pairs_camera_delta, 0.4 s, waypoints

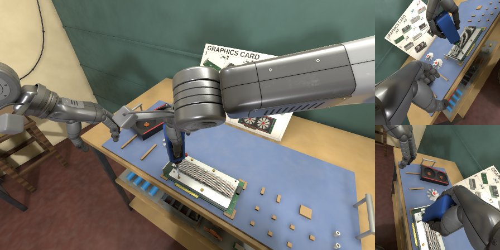R -34 48 436, -3 75 66, -27 -64 72, 36, tips 14 20 124, 21 70 125, 5 72 125, -12 65 122, -28 67 109. L -229 44 451, 1 74 67, -85 36 -38, 58, tips 15 -10 124, 21 -83 126, 4 -83 125, -12 -84 122, -27 -85 109. Base. Camera 516, -2 -74 -68

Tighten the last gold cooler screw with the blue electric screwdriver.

R: position x=+0 y=-4 z=-3 rotation rx=+0.1 ry=-1.5 rz=-1.4 grip=-15 thumb thumb_x=+7 thumb_y=+36 thumb_z=-13 index index_x=-1 index_y=-21 index_z=-7 middle middle_x=+0 middle_y=-12 middle_z=-4 ring ring_x=+1 ring_y=-2 ring_z=-1 little little_x=+0 little_y=+0 little_z=+0 | L: position x=+0 y=+0 z=+0 grip=+1 thumb thumb_x=+0 thumb_y=+0 thumb_z=+0 index index_x=+0 index_y=-1 index_z=+0 middle middle_x=+0 middle_y=+0 middle_z=+0 ring ring_x=+0 ring_y=+0 ring_z=+0 little little_x=+0 little_y=+0 little_z=+0 | base forward=+0 left=+0 turn_left=+0.0
